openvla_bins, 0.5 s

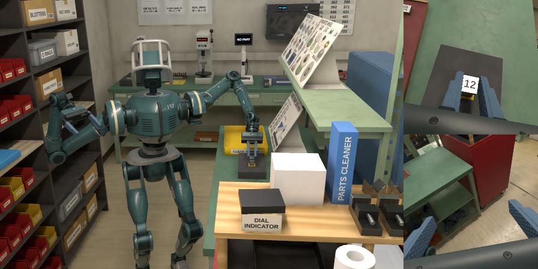R -488 -24 1635, 71 64 -29, -57 29 -77, 110. L 257 105 1958, -6 92 -39, -99 -2 10, 23. Base. Camera 887, -2 -94 -35

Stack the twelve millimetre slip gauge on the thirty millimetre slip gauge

128 128 128 128 128 128 255 128 135 130 128 128 128 1 128 128 128
